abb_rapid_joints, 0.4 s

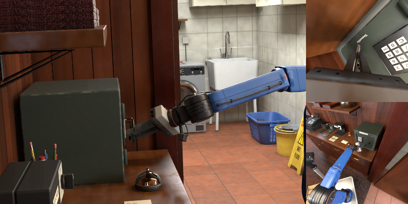R joints -58 -5 108 -71 36 -55, 755 431 1006, 86 35 -37, -5 78 63, 18. Camera -466 1730 1410, 64 -75 -16, -76 -64 -4
MoveAbsJ [-58.4,-5.4,108.4,-70.9,35.5,-55.4], vmax, fine, tool0;
g_MoveTo 18.1;

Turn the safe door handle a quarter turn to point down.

MoveAbsJ [-59.2,-3.6,114.7,-96.4,43.6,-52.9], vmax, fine, tool0;
g_MoveTo 0.1;
